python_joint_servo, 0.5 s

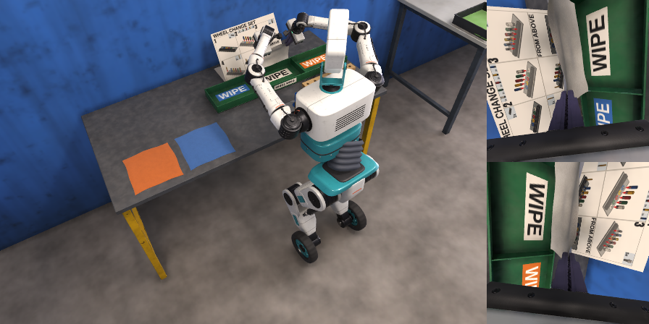R joints 111 33 -98 78 -101 75 -37, 675 -216 1006, 57 -6 -82, 82 -9 57, 3. L joints 108 0 -98 51 -96 71 137, 695 -12 1003, 56 -6 -83, -82 9 -56, 3. Torso joints 261. Base. Camera -910 978 2264, 58 -30 -76, -54 -84 -8
right.servo_j([1.929, 0.584, -1.707, 1.368, -1.769, 1.311, -0.645])
right.gripper.move(0.003)
left.servo_j([1.891, -0.001, -1.707, 0.882, -1.668, 1.247, 2.392])
left.gripper.move(0.003)
torso.move(0.261)
base.move(0.000, 0.000, 0.000)

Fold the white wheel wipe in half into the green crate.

right.servo_j([1.859, 0.620, -1.738, 1.425, -1.844, 1.234, -0.593])
right.gripper.move(0.000)
left.servo_j([1.825, -0.003, -1.746, 0.920, -1.722, 1.176, 2.455])
left.gripper.move(0.001)
